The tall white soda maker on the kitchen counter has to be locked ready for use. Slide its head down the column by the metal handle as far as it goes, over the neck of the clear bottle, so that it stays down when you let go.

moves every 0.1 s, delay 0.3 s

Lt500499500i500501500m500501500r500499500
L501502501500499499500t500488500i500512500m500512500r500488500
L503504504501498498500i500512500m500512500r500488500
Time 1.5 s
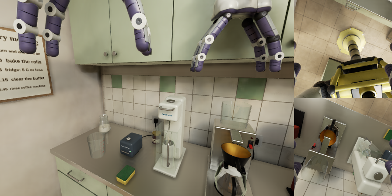C512 R569498359500600500401500511202t529383735i529616735m471616735r471384735e631471276 L466489318500600500599500489201t529617735i529383734m471383734r471617734e388462251

L506509508502496496500t500490500i500511500m500511500r500489500
L510514513504494493500t500494500i500511500m500511500r500489500
L513519518506491489500t500495500i500511500m500511500r500489500
L515522522507489487500t500495500i500511500m500511500r500489500
L516524523507488485500t500493500i500511500m500511500r500489500
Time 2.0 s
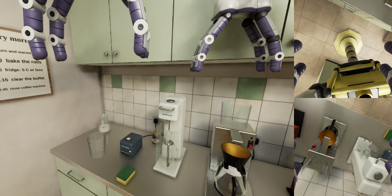C512 R569498359500600500401500511202t529383735i529616735m471616735r471384735e631471276 L468491321504600502600497493180t529603735i529397735m471397735r471603735e387462251

L518525525508488485500t500492500i500511500m500511500r500489500e464511500
L517524524508488485500t500491500i500511500m500511500r500489500e463513503
L518524524508489484500t500491500i500511500m500511500r500489500e466512499
L518525524509489484500t500491500i500511500m500511500r500489500e469510494
L518525524509488484500t500491500i500512500m500512500r500488500e473508492
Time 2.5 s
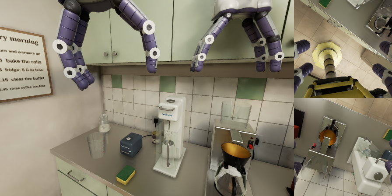C512 R569498359500600500401500511202t529383735i529616735m471616735r471384735e631471276 L478504333522596516596476512150t529592735i529416735m471416735r471584735e374465251

L518524525509488484500t500491500i500512500m500512500r500488500e476506491
L518524525509488485500t500491500i500512500m500512500r500488500e479506494
L518525525509488485500t500490500i500512500m500512500r500488500e480510502
L518524525508489485500t500490500i500512500m500512500r500488500e484507501
L518524525508489485500t500489500i500512500m500512500r500488500e490504500
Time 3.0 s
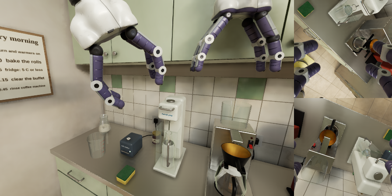C512 R569498359500600500401500511202t529383735i529616735m471616735r471384735e631471276 L489516347539585535582451528117t529577735i529434735m471434735r471566735e363469250

L519523524509488485500t500489500i500512500m500512500r500488500e496501499
L519524525509488485500t500488500i500512500m500512500r500488500e504498498
L519523525509489486500t500488500i500513500m500513500r500487500e516491494
L518520522508490487500t500488500i500513500m500513500r500487500e528482486
L516517518507491489500t500487500i500511500m500511500r500488500e540474477
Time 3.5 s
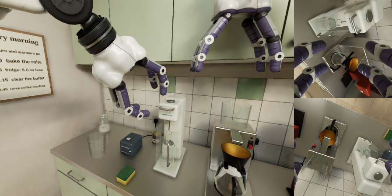C512 R569498359500600500401500511202t529383735i529616735m471616735r471384735e631471276 L499529362548568556560428536082t529560735i529452735m471452735r471548735e359471251

L513513515506493491500t500487500i500506500m500506500r500494500e553469467
L510512514505493493500t500487500i500504500m500504500r500496500e565469462
L508509513504494494500t500498499i500504499m500504499r500496499e560476468
L506508510503495496500t500493497i500513496m500513496r500487496e538488486
L505508510503495496500t500498499i500502499m500502499r500498499e512500508
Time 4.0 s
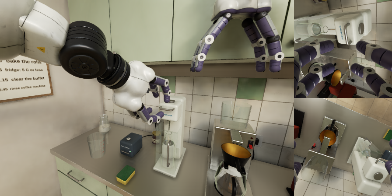C512 R569498359500600500401500511202t529383735i529616735m471616735r471384735e631471276 L508538374550551570538415536045t529539735i529468735m471468735r471532735e375462245

L505508510503495496500t500491499i500508498m500508498r500492498e494509524
L507507511504495495500t500488497i500513495m500513495r500487495e484515535
L509508513504494494500t500487496i500516494m500516494r500484494e477524548
L510507515504494493500t500505502i500489503m500488503r500512503e475531554
L507506513503496494500i500482506m500482506r500518506e479528546
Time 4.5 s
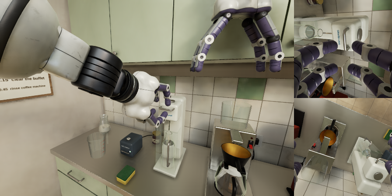C512 R569498359500600500401500511202t529383735i529616735m471616735r471384735e631471276 L511542379547544576528410535025t529529733i529478732m471478732r471522732e390458242

L504503508503498496500e484521532
L502500503t500502501e489512517
Le495506507
hold
hold
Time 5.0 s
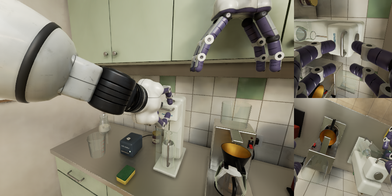C512 R569498359500600500401500511202t529383735i529616735m471616735r471384735e631471276 L514544385544536582517407532034t529530734i529470734m471470734r471530734e382469262

L500504506
L500507512
L502511518e504508515
L504512520
L506510519
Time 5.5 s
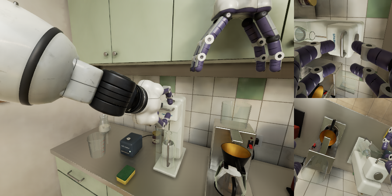C512 R569498359500600500401500511202t529383735i529616735m471616735r471384735e631471276 L515545387544536582517407531035t529530734i529470734m471470734r471530734e381471265

L506508517
L505506513e507506510
L504504508e506503506
Le502501503
hold
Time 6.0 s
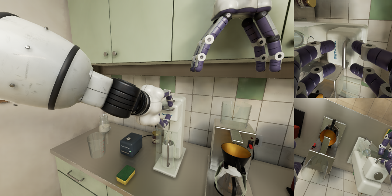C512 R569498359500600500401500511202t529383735i529616735m471616735r471384735e631471276 L517550396544536582517407532035t529530734i529470734m471470734r471530734e384476273

hold
L500500500
Lt500495500i500504500m500504500r500496500
hold
Lt500495500i500505500m500505500r500495500
Lt500496500i500504500m500504500r500495500
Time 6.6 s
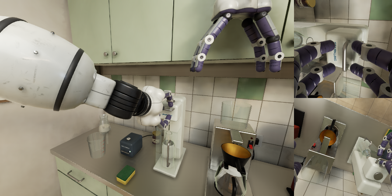C512 R569498359500600500401500511202t529383735i529616735m471616735r471384735e631471276 L518551398544536582517407531035t529530734i529470734m471470734r471530734e385476275

Lt500496500i500504500m500504500r500496500
Lt500496500i500505500m500505500r500495500
Lt500496500i500504500m500504500r500495500
Lt500496500i500505500m500505500r500495500
Lt500501500i500505500m500505500r500495500
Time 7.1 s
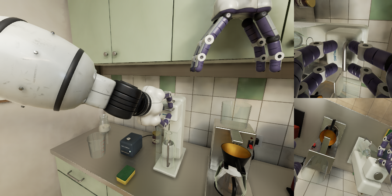C512 R569498359500600500401500511202t529383735i529616735m471616735r471384735e631471276 L518551398544536582517407531021t529523734i529476734m471476734r471523734e385476275

L500501500499500500500i500505500m500505500r500501500
L500502500i500505500m500505500
L500508500i500505500m500505500
L500516501i500505500m500505500
L500527501i500505500m500505500e497515518
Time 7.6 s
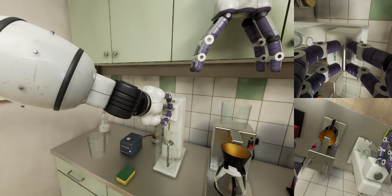C512 R569498359500600500401500511202t529383735i529616735m471616735r471384735e631471276 L518551398545536582517407531012t529521735i529483734m471483734r471520735e385476275

L500535501t500494498i500506497m500506497r500491497e497519522
L501539501t500484494i500517491m500517491r500477491e497522524
L500538501t500476489i500528484m500528484r500465484e497522524
L500532500t500475489i500529484m500531483r500464483e498519520
L500527500m500531483e498516516
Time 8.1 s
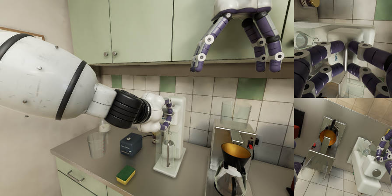C512 R569498359500600500401500511202t529383735i529616735m471616735r471384735e631471276 L517560398544536582517407532006t529523735i529491734m471490734r471522735e384481281

L500520500e499512511
L500516500e500508508
L500509499e500504504
Le500502502
hold
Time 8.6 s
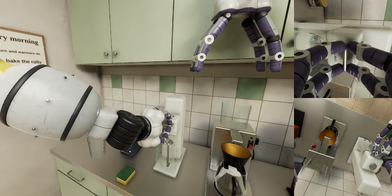C512 R569498359500600500401500511202t529383735i529616735m471616735r471384735e631471276 L518573398544535582517406531002t529520734i529492732m471491733r471520734e383490290

hold
L500506500t500482492i500521489m500523488r500473488
L500503499t500494498i500507497m500508497r500490497
L498501496t500501500i500499500m500499500r500501500
L496499492t500503500i500497500m500497500r500503500
L492495485t500504500i500495500m500495500r500504500e492491488
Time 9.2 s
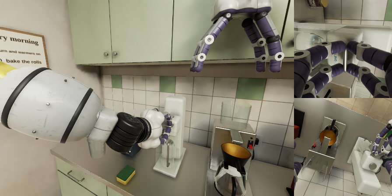C512 R569498359500600500401500511202t529383735i529616735m471616735r471384735e631471276 L518574398544535583517406530002t529520734i529493732m471491733r471520734e383491291

L488490478t500517500i500475501m500476501r500515499e489487482
L485483474t500525500i500465502m500467501r500525499e485483477
L485481472t500517500m500472501r500519500e485481473
L486476473i500484501e486479469
L488475475e488480468
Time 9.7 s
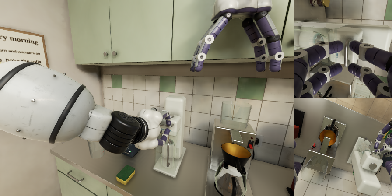C512 R569498359500600500401500511202t529383735i529616735m471616735r471384735e631471276 L514571392545536582517407531019t529529734i529484733m471482734r471527735e379487286

L491479483m500498500e492483474
L495486490i500499500e497489482
L498494497e499494491
hold
L500499500
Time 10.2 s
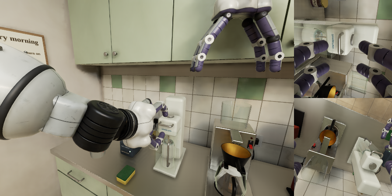C512 R569498359500600500401500511202t529383735i529616735m471616735r471384735e631471276 L508560379545535582517407531066t529546734i529455734m471455734r471546735e371479272

hold
hold
hold
hold
hold
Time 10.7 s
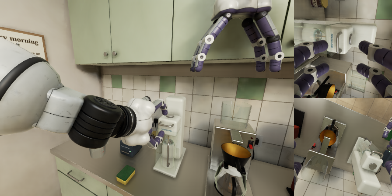C512 R569498359500600500401500511202t529383735i529616735m471616735r471384735e631471276 L507559378545536582517407532066t529546734i529455734m471454734r471546735e371477270

hold
hold
hold
hold
hold
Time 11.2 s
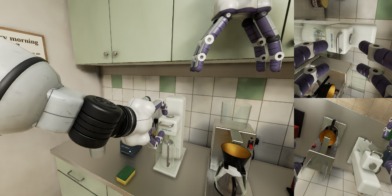C512 R569498359500600500401500511202t529383735i529616735m471616735r471384735e631471276 L507559378544536582517407532066t529546734i529455734m471454734r471546735e371477270

done
